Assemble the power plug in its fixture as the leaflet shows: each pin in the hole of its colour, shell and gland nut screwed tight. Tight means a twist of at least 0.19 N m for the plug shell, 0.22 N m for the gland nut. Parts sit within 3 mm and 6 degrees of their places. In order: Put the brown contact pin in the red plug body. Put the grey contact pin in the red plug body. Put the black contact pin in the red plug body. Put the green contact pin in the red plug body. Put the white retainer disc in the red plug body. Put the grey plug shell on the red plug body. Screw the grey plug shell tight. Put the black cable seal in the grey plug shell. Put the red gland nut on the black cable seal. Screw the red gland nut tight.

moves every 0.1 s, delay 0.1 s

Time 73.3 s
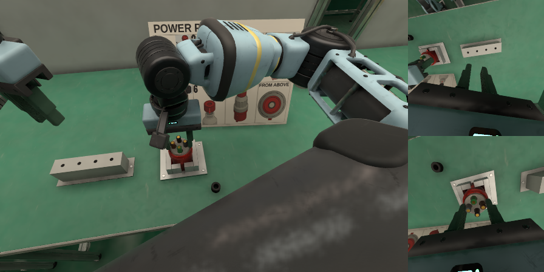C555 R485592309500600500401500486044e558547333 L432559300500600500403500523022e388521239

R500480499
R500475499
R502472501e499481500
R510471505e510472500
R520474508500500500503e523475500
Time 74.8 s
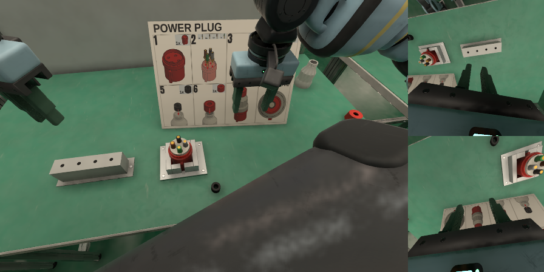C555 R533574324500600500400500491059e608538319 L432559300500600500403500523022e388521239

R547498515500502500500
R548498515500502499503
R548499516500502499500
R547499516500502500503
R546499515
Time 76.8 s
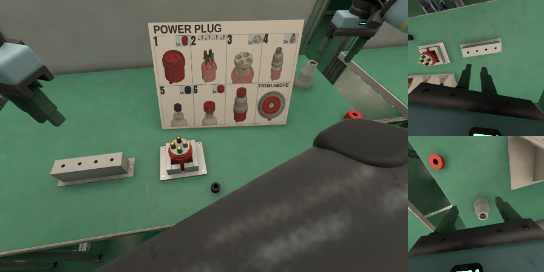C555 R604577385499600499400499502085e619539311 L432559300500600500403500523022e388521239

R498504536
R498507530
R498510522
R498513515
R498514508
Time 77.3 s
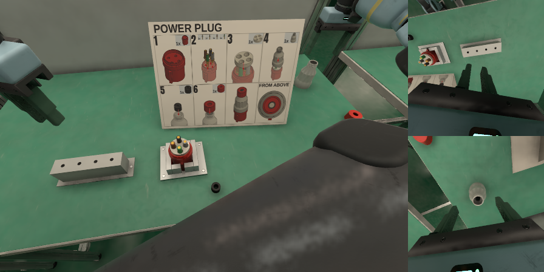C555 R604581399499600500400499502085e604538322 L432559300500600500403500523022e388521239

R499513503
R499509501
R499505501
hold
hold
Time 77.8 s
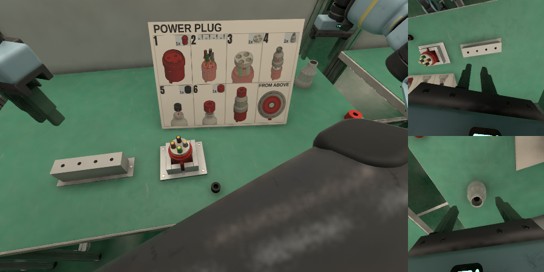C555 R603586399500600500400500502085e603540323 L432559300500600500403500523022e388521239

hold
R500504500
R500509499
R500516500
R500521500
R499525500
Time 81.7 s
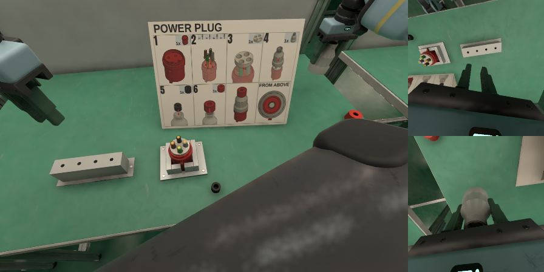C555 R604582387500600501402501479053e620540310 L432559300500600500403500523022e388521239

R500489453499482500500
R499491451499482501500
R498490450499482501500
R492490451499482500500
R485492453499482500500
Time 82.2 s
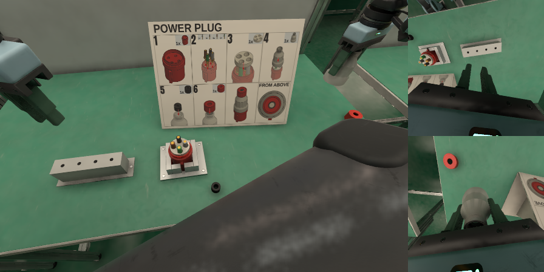C555 R603575359501600501416501446053e635539291 L432559300500600500403500523022e388521239

R476493457499482501500
R469494461499482501500e507503488
R462495467499481500500
R457497474499482500500
R453499480499482501500
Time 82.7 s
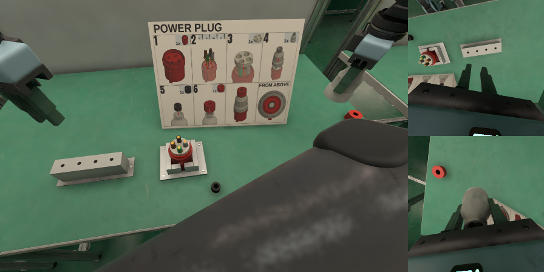C555 R586573339501600501439501421053e638539286 L432559300500600500403500523022e388521239

R452498484499482501500
R451499485499482500500
R451500486500482500500
R451500486500482501500
R452500485500482501500
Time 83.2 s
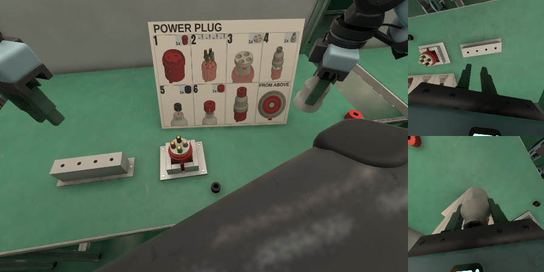C555 R562572332500600500466501406053e628539301 L432559300500600500403500523022e388521239

R451499486500482500500e469496535
R450498487500482500500e465496535
R451497487500482501500
R452498485499482501500
R453498485499482500500
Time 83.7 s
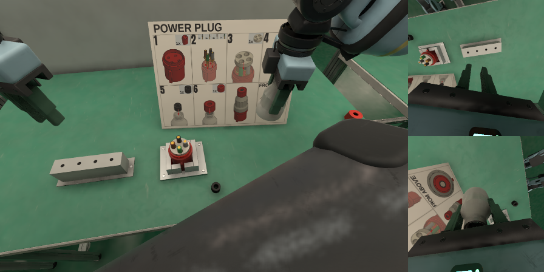C555 R536571324500600500499500400053e608537320 L432559300500600500403500523022e388521239

R453499486500482500500
R452499487500483500500
R452499487500483501500e451492517
R453499487500482501500e454483512
R455498487500483501500e456485509
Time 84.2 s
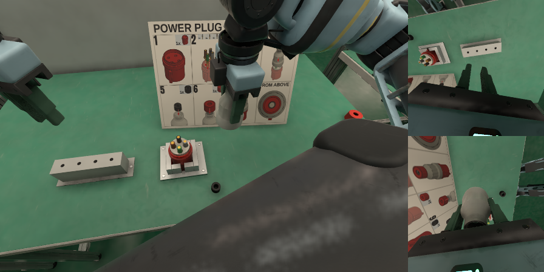C555 R510571316500600500532500405053e581534331 L432559300500600500403500523022e388521239

R460498488500485500500
R464499489500486500500
R469501490500488501500
R473503492500490501500
R480509494500491501500
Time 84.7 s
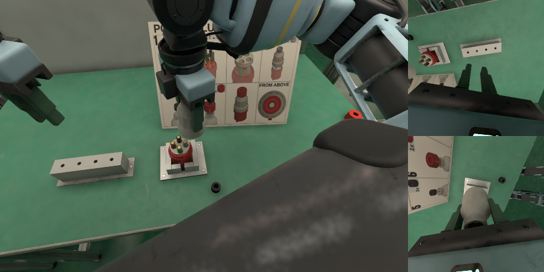C555 R491571310500600500556500417053e561532333 L432559300500600500403500523022e388521239

R486515496500493500500
R493515498
R497513499500499500500
R499509500
R500505500
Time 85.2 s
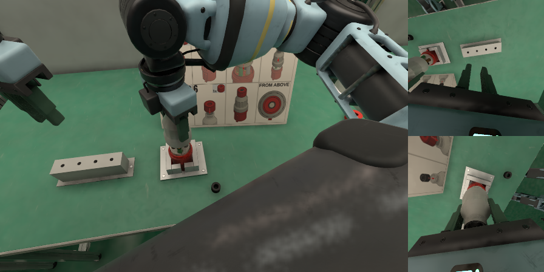C555 R485578308500600500562500422053e557536333 L432559300500600500403500523022e388521239

hold
hold
hold
R500501500
hold
R500503500
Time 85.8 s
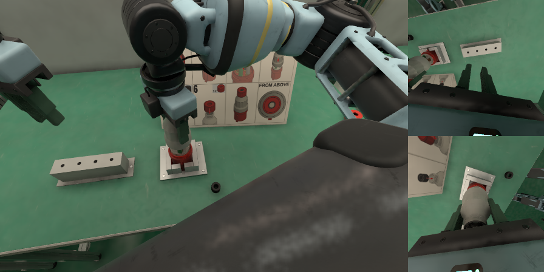C555 R485579308500600500562500422053e557537333 L432559300500600500403500523022e388521239

R500505500
R500507500
R500507501
R500506500
R500506500
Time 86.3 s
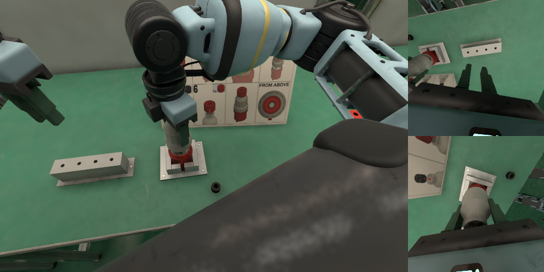C555 R485582308500600500562500422053e558539333 L432559300500600500403500523022e388521239

R500507499e501500500
R500506499
R500504500
R501503500
hold
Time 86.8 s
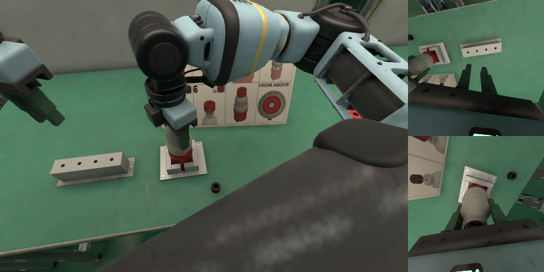C555 R485585308500600500562500422053e558540333 L432559300500600500403500523022e388521239

R500500500
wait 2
R500500499
R500501499
R500502499
R500502500
hold
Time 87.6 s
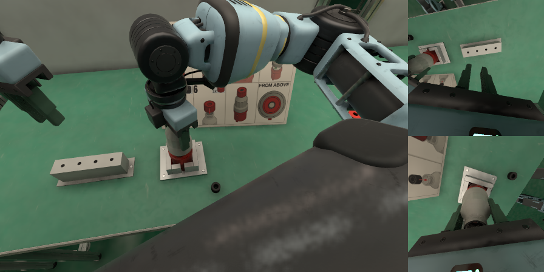C555 R485586308500600500562500422053e558540333 L432559300500600500403500523022e388521239

R500501500
R500502500
R500503500
R500502500
R500502500
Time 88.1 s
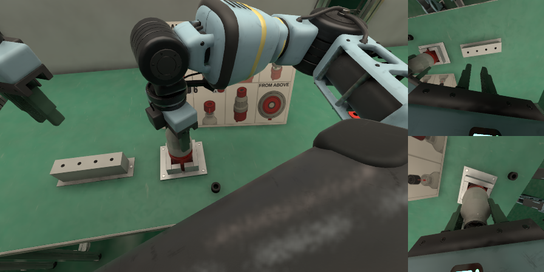C555 R485587308500600500562500422053e558541333 L432559300500600500403500523022e388521239

R500502500
R500502500
R500502500
R500503500
R500500500
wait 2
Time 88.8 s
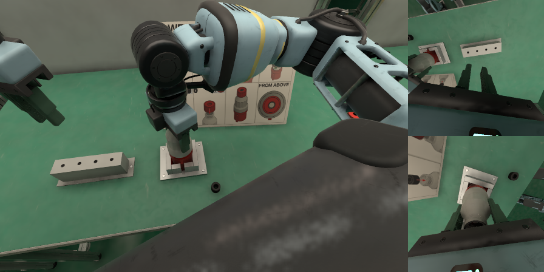C555 R485588308500600500562500422053e558541333 L432559300500600500403500523022e388521239

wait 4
R500500500500503500500
R500501500500509500500
R500502500500517500500
R500503500500524500500
R500502500500527500500
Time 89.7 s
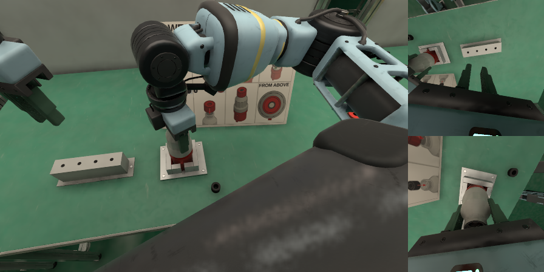C555 R485588308500600500548500412053e558541333 L432559300500600500403500523022e388521239

R501502500500528500500
R501502500500528500500
R501503500500528500500
R501503500500528500500
R501502499500529500500
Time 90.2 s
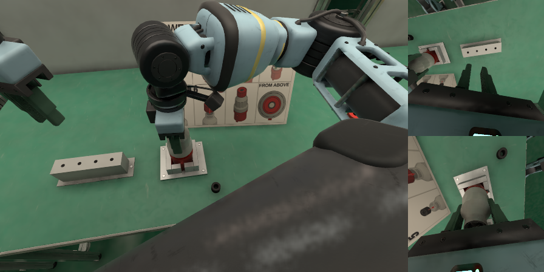C555 R485588309500600500493500400053e558542333 L432559300500600500403500523022e388521239

R501502499500529500500
R501502499500528500500
R500503499499528500500
R500502499499529499500
R500502499499529500500
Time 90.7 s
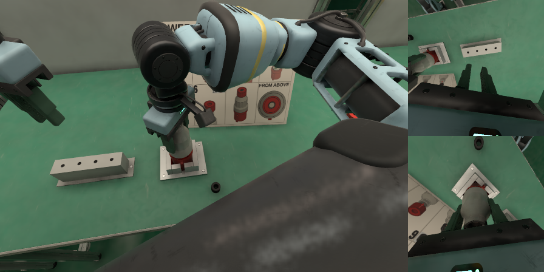C555 R485588309500600500448500415053e558542333 L432559300500600500403500523022e388521239

R500502499500528500500
R500502499500528500500
R500502499500528500500
R500502499499528500500
R500502499499528500500
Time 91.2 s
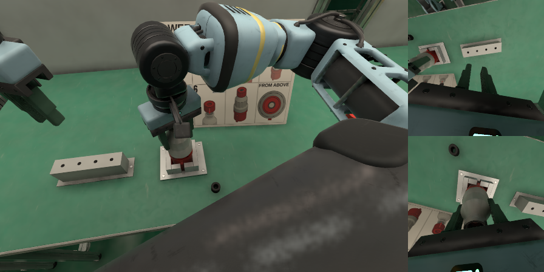C555 R485588309500600501412500452053e558543333 L432559300500600500403500523022e388521239

R500502499500528500500
R500502499500528500500
R499502499499528500500
R499502499499528500500
R499502498500529500500
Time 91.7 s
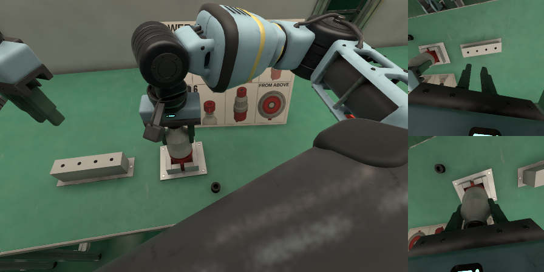C555 R485588309501600500400501502053e557543333 L432559300500600500403500523022e388521239

R499502498500529501500
R499502499499528501500
R499502499499528501500
R499502499500525500500
R499502499500519500500
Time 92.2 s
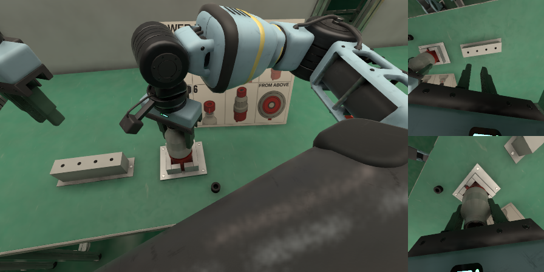C555 R485588309500600501414500552053e557544333 L432559300500600500403500523022e388521239

R499502499499512501500
hold
hold
R500500500500500500500
hold
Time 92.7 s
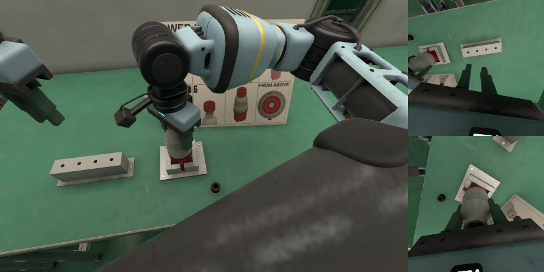C555 R485588309500600500423500563053e558544333 L432559300500600500403500523022e388521239

hold
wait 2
R499500500500500500515
R499500500500500500514
hold
hold
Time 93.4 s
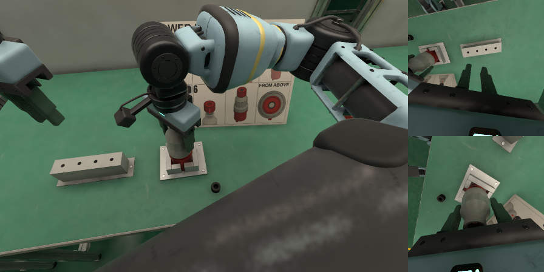C555 R485588309500600500423500563067e558544333 L432559300500600500403500523022e388521239

R500501500500495500500
R500502499500486500500
R499502499500474500500
R499501500500461500500
R500500500500453500500
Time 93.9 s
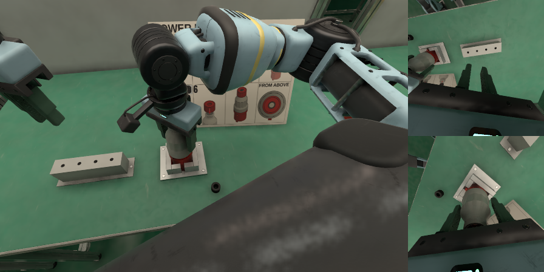C555 R485589309500600501405500530067e557545333 L432559300500600500403500523022e388521239

R501500500500450500500e501498500
R501500500500450500500
R500499500500450500500
R499500500500450500500
R499500500500450500500
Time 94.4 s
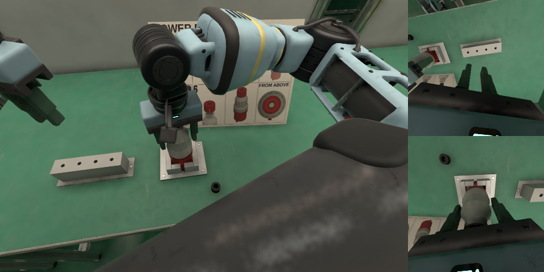C555 R485588309500600500419500441067e558545333 L432559300500600500403500523022e388521239

R500500500500450499500e499498500
R500500500500450499500
R500499500500451500500
R500500500500451500500
R500500501500450500500
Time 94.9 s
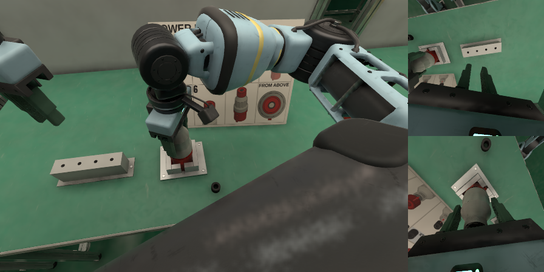C555 R485588308500600500489500401067e558545333 L432559300500600500403500523022e388521239

R500500501500450500500e501498500
R501500500500450500500
R501500500500450500500
R500500500500450500500
R500500500500450500500e499498500
